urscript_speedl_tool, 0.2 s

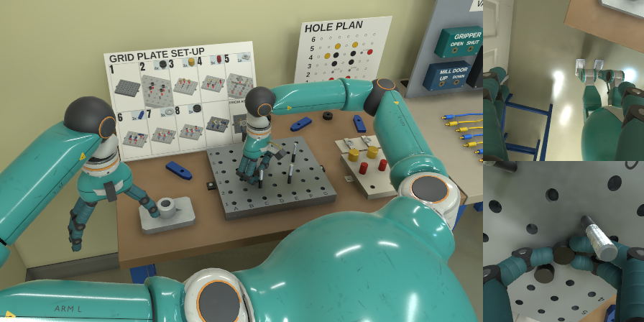R 63 757 823, 1 100 0, -61 1 -79, 16, tips 0 -19 130, 12 14 131, -12 15 131. L -213 598 508, 0 100 0, 87 1 49, 126, tips 0 75 145, 12 -74 147, -12 -74 147. Base. Camera 787, 2 65 76, 100 -3 0

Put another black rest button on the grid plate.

speedl(in_tool([0.000, 0.000, 0.015, 0.00, 0.00, 0.00]), a=5) # right
rq_move(252) # right
set_thumb([0.000, 0.000, 0.000]) # right
set_index([0.000, 0.000, 0.000]) # right
set_middle([0.000, 0.000, 0.000]) # right
speedl(in_tool([0.000, 0.000, 0.000, 0.00, 0.00, 0.00]), a=5) # left
rq_move(0) # left
set_thumb([0.000, 0.000, 0.000]) # left
set_index([0.000, 0.000, 0.000]) # left
set_middle([0.000, 0.000, 0.000]) # left
set_base([0.000, 0.000, 0.00])
